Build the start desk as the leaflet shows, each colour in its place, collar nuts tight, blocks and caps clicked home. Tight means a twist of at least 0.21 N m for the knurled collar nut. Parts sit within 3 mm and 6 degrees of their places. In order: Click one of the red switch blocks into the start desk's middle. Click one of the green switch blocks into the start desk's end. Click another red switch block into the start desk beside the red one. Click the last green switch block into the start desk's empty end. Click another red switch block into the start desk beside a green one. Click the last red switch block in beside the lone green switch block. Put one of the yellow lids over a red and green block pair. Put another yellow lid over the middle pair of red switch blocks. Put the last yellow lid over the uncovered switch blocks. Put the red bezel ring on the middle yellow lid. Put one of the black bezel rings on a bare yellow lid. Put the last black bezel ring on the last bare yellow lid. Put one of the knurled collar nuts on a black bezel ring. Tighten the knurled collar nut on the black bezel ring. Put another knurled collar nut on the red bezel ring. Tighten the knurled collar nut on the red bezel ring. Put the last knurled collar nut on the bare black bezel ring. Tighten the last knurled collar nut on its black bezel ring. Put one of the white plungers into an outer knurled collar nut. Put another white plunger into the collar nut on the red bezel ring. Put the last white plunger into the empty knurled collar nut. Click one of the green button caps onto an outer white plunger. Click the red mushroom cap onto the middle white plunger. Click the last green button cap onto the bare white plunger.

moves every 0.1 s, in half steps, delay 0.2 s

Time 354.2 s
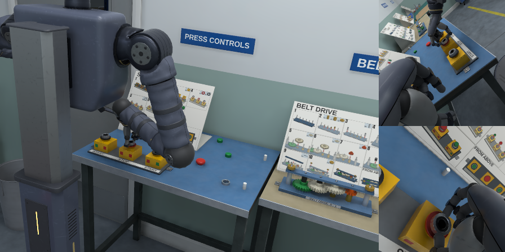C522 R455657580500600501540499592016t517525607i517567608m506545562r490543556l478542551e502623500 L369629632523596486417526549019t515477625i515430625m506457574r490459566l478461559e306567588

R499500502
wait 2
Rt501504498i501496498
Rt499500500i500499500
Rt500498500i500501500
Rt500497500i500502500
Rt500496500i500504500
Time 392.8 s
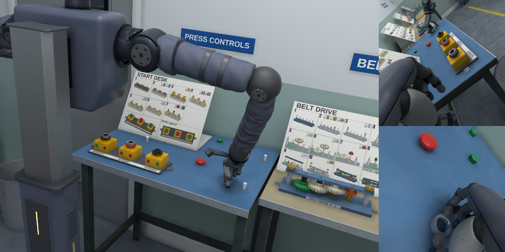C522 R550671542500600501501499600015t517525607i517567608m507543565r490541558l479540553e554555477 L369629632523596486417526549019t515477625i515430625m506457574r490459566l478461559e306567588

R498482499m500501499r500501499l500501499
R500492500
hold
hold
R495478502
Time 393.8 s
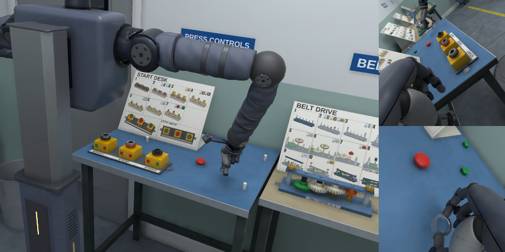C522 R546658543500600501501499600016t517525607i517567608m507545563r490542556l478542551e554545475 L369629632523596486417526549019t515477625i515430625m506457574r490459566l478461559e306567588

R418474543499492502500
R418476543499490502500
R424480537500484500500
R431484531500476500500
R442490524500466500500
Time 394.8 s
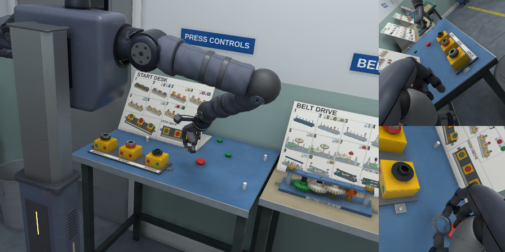C522 R511648559500600500459500591016t517525607i517567608m507545562r490542556l478542551e554557477 L369629632523596486417526549019t515477625i515430625m506457574r490459566l478461559e306567588

R462500512500452500500
R466498509500452500500
R473498508499450502500
R481500506499450502500
R486500504500450500500
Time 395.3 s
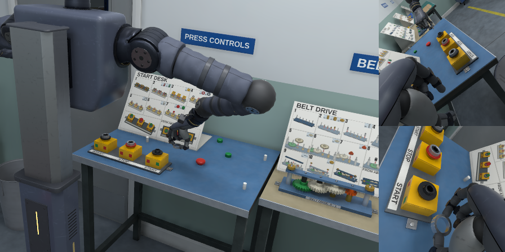C522 R501647562500600501422499563016t517525607i517567608m507545562r490542556l478542551e554566483 L369629632523596486417526549019t515477625i515430625m506457574r490459566l478461559e306567588

R489500503500452500500
R489500503500452500500
R487502502500452500500
R487502502500452500500
R488502501500452500500
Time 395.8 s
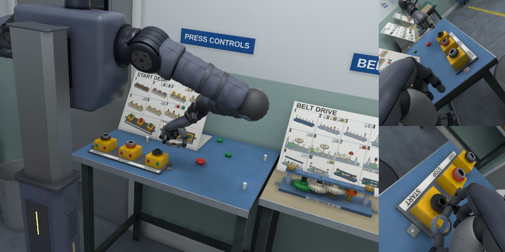C522 R497647563499600500402499520016t517525607i517567608m507545562r490542556l478542551e552575492 L369629632523596486417526549019t515477625i515430625m506457574r490459566l478461559e306567588

R488502501500452500500
R489502503500452500500
R489502503500452500500
R489500503498452499500
R489500503498452499500
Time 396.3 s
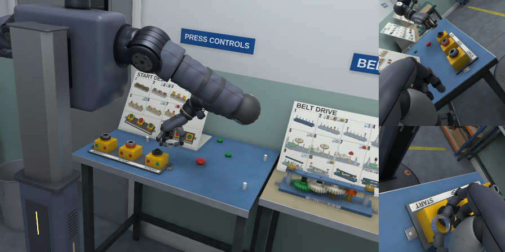C522 R494648564499600500403499474016t517525607i517567608m507545562r490542556l478542551e550583503 L369629632523596486417526549019t515477625i515430625m506457574r490459566l478461559e306567588

R489502503500452500500
R489502503500452500500
R487502502500452500500
R487502502500452500500
R490502502500452500500t499508497i502489495r499501500
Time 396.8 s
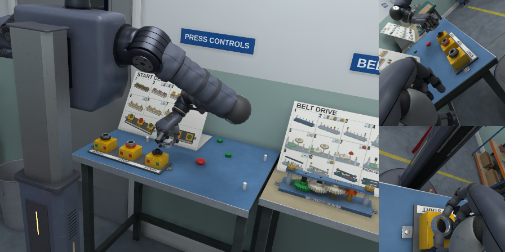C522 R491648565499600500425499434016t517525607i517567608m507545562r490542556l478542551e546588516 L369629632523596486417526549019t515477625i515430625m506457574r490459566l478461559e306567588

R490500502500452500500
R489500503498452499500
R487500502498452499500e486492552
R486500504500452500500e492474557
R487500502500452500500e494468558
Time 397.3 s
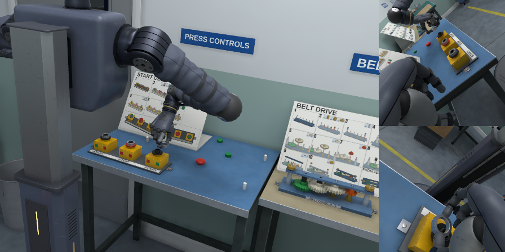C522 R488649565499600499463498407016t517525607i517567608m507545562r490543556l478542551e540591528 L369629632523596486417526549019t515477625i515430625m506457574r490459566l478461559e306567588

R487502502500452500500e490468558
R487502502500452500500e488466557
R487502502500454500500e483464557
R487508502500458500500e479476548
R487514502500464500500e478488538
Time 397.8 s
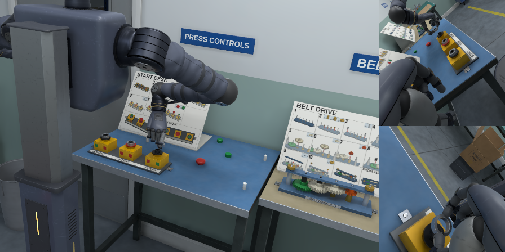C522 R485649566500600499509499400016t517525607i517567608m507545562r490543556l478542551e538582543 L369629632523596486417526549019t515477625i515430625m506457574r490459566l478461559e306567588

R490516502500476500500e482492529
R493514501500488500500
R497508501e494494511
R500502500500498500500
R500500500
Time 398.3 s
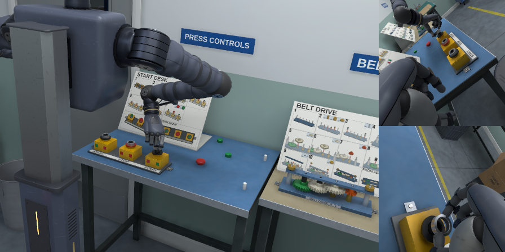C522 R482653567500600498532498405016t517525607i517567608m507545562r490543556l478542551e533579553 L369629632523596486417526549019t515477625i515430625m506457574r490459566l478461559e306567588

hold
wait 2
R500502500
R500506500
R500508500497500501500
R500506500
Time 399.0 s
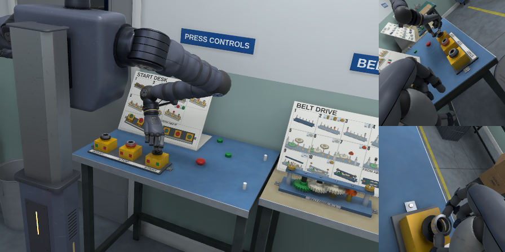C522 R482653567500600499533499406016t517525607i517567608m507545562r490543556l478542551e533578554 L369629632523596486417526549019t515477625i515430625m506457574r490459566l478461559e306567588

R500506500500500500500
R500506500
R500506500
R500506500
R498506499
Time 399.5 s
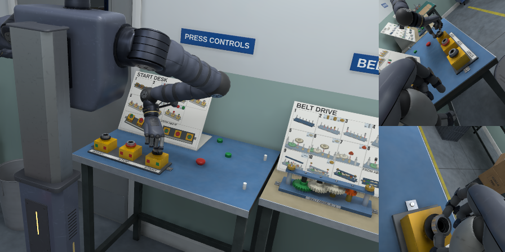C522 R482655567500600498533498406016t517525607i517567608m507545562r490543556l478542551e532579554 L369629632523596486417526549019t515477625i515430625m506457574r490459566l478461559e306567588

hold
hold
R498504499500510500500
R498504499500522500500
R498504499500534500500
R498504499500544500500
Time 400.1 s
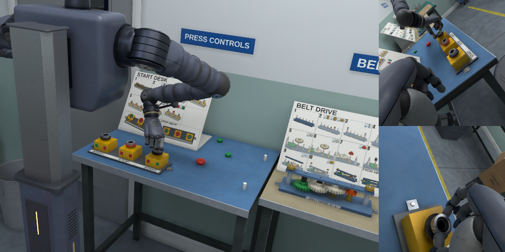C522 R482656567500600498530498405016t517525607i517567608m507545562r490543556l478542551e532579553 L369629632523596486417526549019t515477625i515430625m506457574r490459566l478461559e306567588

R498504499500548500500
R498504499500548500500
R497504501500548500500
R497504501500548500500
R497504501500548500500
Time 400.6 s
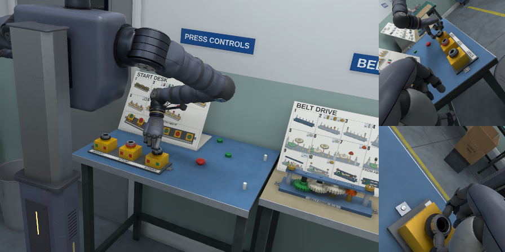C522 R482656567499600498492498400016t516525607i517567608m507545562r490543556l478542551e536581547 L369629632523596486417526549019t515477625i515430625m506457574r490459566l478461559e306567588

R497504501500548500500e520498470
R497504501500548500500
R497504501500548500500
R497504501501548503500
R497504501501548503500
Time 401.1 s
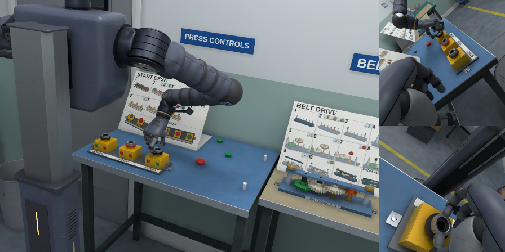C522 R482656567499600499449498414016t517525607i517567608m507545562r490543556l478542551e542581539 L370629632523596486417526549019t515477625i515430625m506457574r490459566l478461559e306567588

R497504501500548500500
R497502501500548500500
R499502502500548500500
R499502502500548500500e515490463
R499502502500548500500
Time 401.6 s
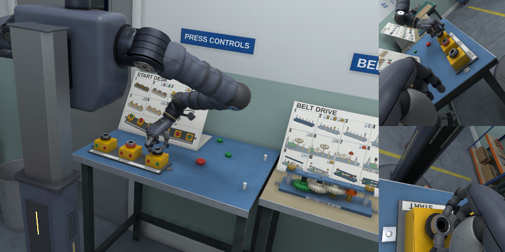C522 R482656568498600500417498444016t517525607i517567608m507545562r490543556l478542551e547581527 L370629632523596486417526549019t515477625i515430625m506457574r490459566l478461559e306567588

R499502502500550500500
R499502502500550500500
R499502502499548502500
R499502502501548503500
R499502502502548501500
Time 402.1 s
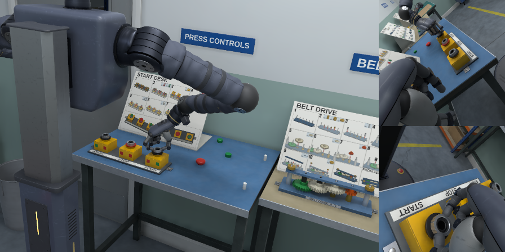C522 R482656568498600500401499487016t516525607i517567608m507545562r490543556l478542551e551578517 L369629632523596486417526549019t515477625i515430625m506457574r490459566l478461559e306567588

R499502502500548500500
R499502502500548500500
R499502502500548500500
R499502502500548500500
R499502502500548500500
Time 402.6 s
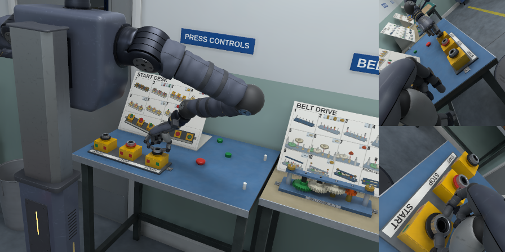C522 R482656568498600501405498531016t516525607i517567608m507545562r490543556l478542551e553576507 L369629632523596486417526549019t515477625i515430625m506457574r490459566l478461559e306567588

R499504502500548500500
R499504502500548500500
R499504502500548500500
R499504502500548500500
R499504502500548500500
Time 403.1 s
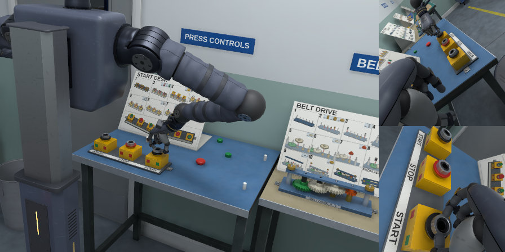C522 R483656568499600502428498569016t516525607i517567608m507545562r490543556l478542551e552579498 L370629632523596486417526549019t515477625i515430625m506457574r490459566l478461559e306567588

R501504503502548501500
R501504503502550501500
R501502503501550498500e472538481
R501502503499548497500
R502502501500548500500
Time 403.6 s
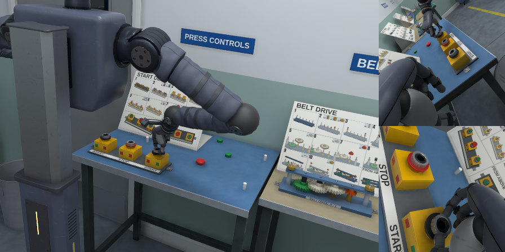C522 R483656568499600502466498594016t516525607i517567608m507545562r490543556l478542551e546587489 L369629632523596486417526549019t515477625i515430625m506457574r490459566l478461559e306567588

R502502501500548500500
R502502501500548500500
R502502501500550500500
R502504501501550498500
R502504501501548498500t502509497
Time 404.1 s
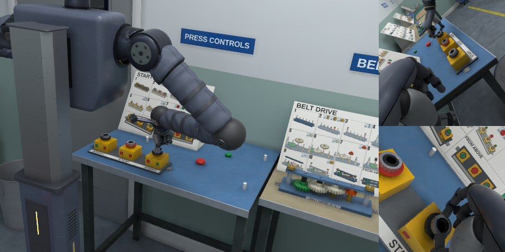C522 R483656567500600502510498600016t516525607i517567608m507545562r490543556l478542551e537597485 L369629632523596486417526549019t515477625i515430625m506457574r490459566l478461559e306567588

R502504501498548499500e448546504
R502504501498548499500
R500504500500538500500
R500502500500528500500
R502502501498516499500
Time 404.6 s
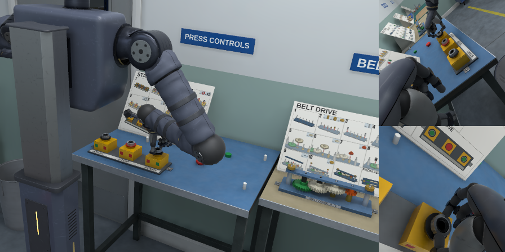C522 R483656567501600501552498585017t516524607i517567608m507545562r490543556l478542551e523610484 L369629632523596486417526549019t515477625i515430625m506457574r490459566l478461559e306567588

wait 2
Rt501507498i501492497
Rt500502499i500497499
Rt500499500i500501500
Rt500498500i500502500
Rt500496500i500503500
Rt499495500i499504500
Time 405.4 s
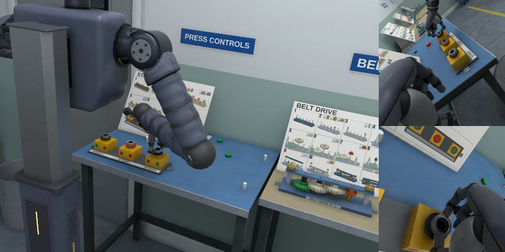C522 R483656567502600501563498578017t516524607i517567608m507545562r490543556l478542551e518613484 L369629632523596486417526549019t515477625i515430625m506457574r490459566l478461559e306567588

Rt498491501i499509500m500499505r500499502l501498502
Rt499495500m500498507r500498506l500499503
Rt500498500m500498507r500499504l501498506
Rm500500506l500499504
Rm500500505r500500502
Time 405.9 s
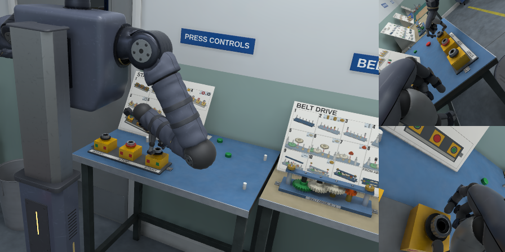C522 R483656567502600501563498578030t515515607i516576608m507544567r490541559l478541553e518613484 L369629632523596486417526549019t515477625i515430625m506457574r490459566l478461559e306567588

R500500500500492500500l500500502
R499500502500484500500r500500502
R500500500500474500500r500500502l501500502
R500500500500464500500r500500502
R502500501500454500500r500500502e561456501
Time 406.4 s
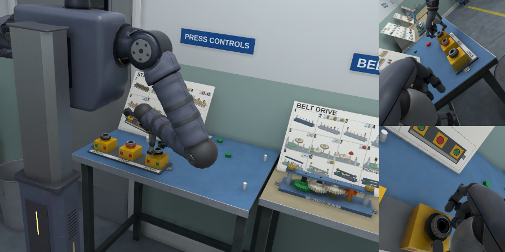C522 R483656567502600501558498581030t515516607i516578608m507543574r490541563l478539558e520612484 L369629632523596486417526549019t515477625i515430625m506457574r490459566l478461559e306567588

R499500502501446503500l500500501
R499500502501442503500r500499501
R499500502499442502500
R500500500500444500500
R500500500500444500500
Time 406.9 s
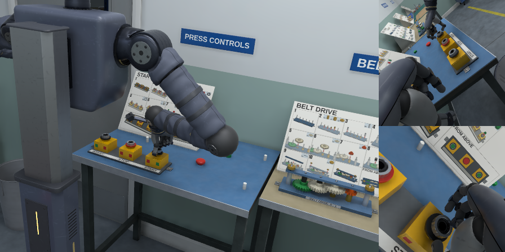C522 R483656568501600502517498599030t515516607i516578608m507543574r490541565l479539560e535600485 L370629632523596486417526549019t515477625i515430625m506457574r490459566l478461559e306567588

R499500502499442502500
R499500502499442502500
R499500502499444502500
R499500502499444502500
R497500501499442502500
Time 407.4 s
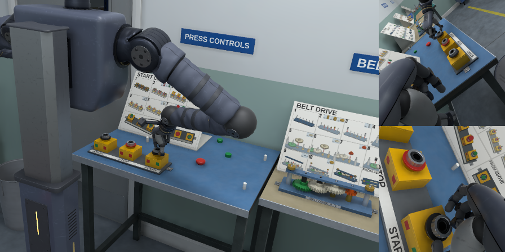C522 R483656568501600501463499593030t515516607i516578608m507543574r490540566l479539560e546587490 L369629632523596486417526549019t515477625i515430625m506457574r490459566l478461559e306567588

R500500500499442502500
R500500500500444500500
R498500499500444500500
R498500499497442501500
R498498499497442501500
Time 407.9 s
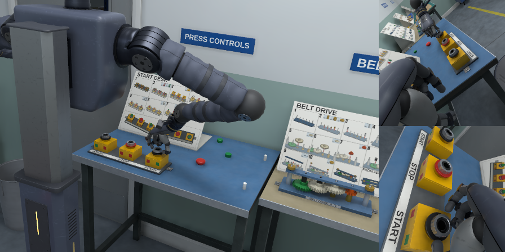C522 R483657568500600501420499561030t515516607i516578608m507543574r490540566l479539560e552578501 L369629632523596486417526549019t515477625i515430625m506457574r490459566l478461559e306567588

R498498499500442500500
R497500501500442500500
R497500501500442500500
R498500499500442500500e490506549
R498500499500442500500
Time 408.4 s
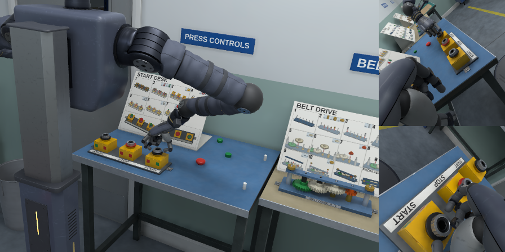C522 R482656568500600500401500510030t515516607i516578608m507543574r490540566l479539560e552577513 L369629632523596486417526549019t515477625i515430625m506457574r490459566l478461559e306567588

R498500499498444499500
R498500499498444499500
R500500500500444500500
R500500500500444500500
R499500497498442499500e479500552
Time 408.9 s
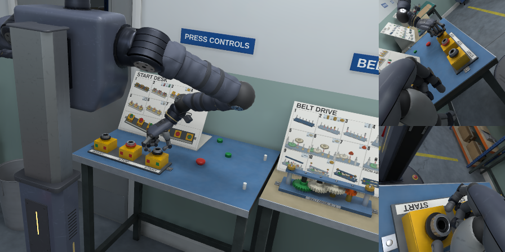C522 R482656568499600500410500457030t515516607i516578608m507543574r490540566l479539560e548579526 L369629632523596486417526549019t515477625i515430625m506457574r490459566l478461559e306567588

R499500497498442499500
R500500500500444500500
R501500498501444498500
R499500497501444498500
R499500497500444500500
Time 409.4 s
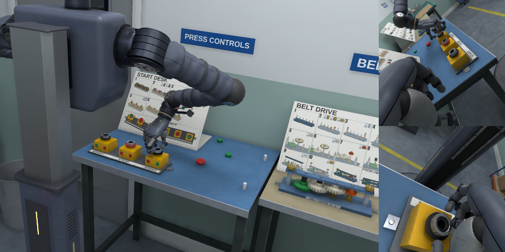C522 R482656568499600500446499416030t515516607i516578608m507543574r490540566l479539560e542580538 L369629632523596486417526549019t515477625i515430625m506457574r490459566l478461559e306567588

R501500498498444499500
R501500498498444499500e475492539
R500500500500446500500
R500500500501452498500
R499500497501458498500
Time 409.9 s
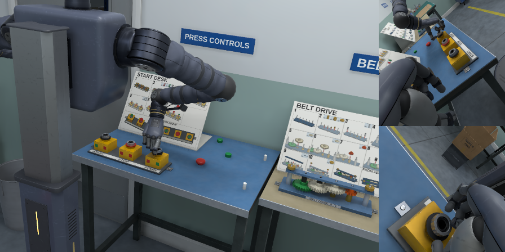C522 R482656567500600499497499400030t515516607i516578608m507543574r490540566l479539560e536580549 L369629632523596486417526549019t515477625i515430625m506457574r490459566l478461559e306567588

R499500497500470500500
R501500498500480500500
R502498501500490500500
hold
hold
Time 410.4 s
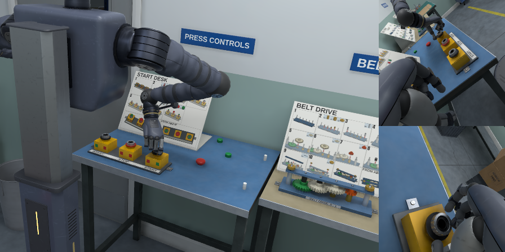C522 R482657567500600500532500405030t515516607i516578608m507543574r490540566l479539560e532579554 L369629632523596486417526549019t515477625i515430625m506457574r490459566l478461559e306567588

hold
Rt501504499i500495500
hold
Rt501504500i501495500
Rt501504500i501495500
Ri501495500
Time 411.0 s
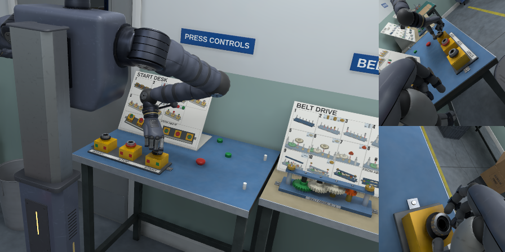C522 R482656567500600500533500405024t516519606i516573608m507543574r490540566l479539560e532579554 L369629632523596486417526549019t515477625i515430625m506457574r490459566l478461559e306567588

Rt500503500i500495500
Ri500499500
Rt500503500
Rt501504500
Rt500500499i500498499
Rt500503499i501494498m500500498r500500499l500500498
